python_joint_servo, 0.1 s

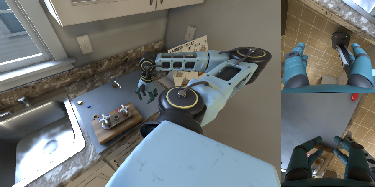R joints 80 125 -88 139 -90 81 19, 237 -432 110, 0 1 -100, -99 10 0, 28, tips 19 -22 131, 19 22 131, -19 22 131, -19 -22 131. L joints 4 120 21 117 -52 96 -56, 350 321 329, 0 0 -100, 0 -100 0, 112, tips 19 66 131, 19 -66 131, -19 -66 131, -19 66 131. Torso joints 778. Base. Head -63 47. Camera 87 -71 564, 31 -61 -73, -89 -45 0
right.servo_j([1.397, 2.190, -1.541, 2.419, -1.578, 1.416, 0.334])
right.gripper.move(0.028)
right.move_thumb(0.019, -0.022, 0.131)
right.move_index(0.019, 0.022, 0.131)
right.move_middle(-0.019, 0.022, 0.131)
right.move_ring(-0.019, -0.022, 0.131)
left.servo_j([0.068, 2.092, 0.368, 2.035, -0.905, 1.684, -0.986])
left.gripper.move(0.112)
left.move_thumb(0.019, 0.066, 0.131)
left.move_index(0.019, -0.066, 0.131)
left.move_middle(-0.019, -0.066, 0.131)
left.move_ring(-0.019, 0.066, 0.131)
torso.move(0.778)
base.move(0.000, 0.000, 0.000)
head.move(-1.099, 0.821)

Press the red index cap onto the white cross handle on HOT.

right.servo_j([1.373, 2.397, -1.700, 2.307, -1.640, 1.278, 0.151])
right.move_thumb(0.019, -0.023, 0.131)
right.move_index(0.019, 0.023, 0.131)
right.move_middle(-0.019, 0.023, 0.131)
left.servo_j([0.068, 2.090, 0.366, 2.039, -0.908, 1.681, -0.984])
torso.move(0.779)
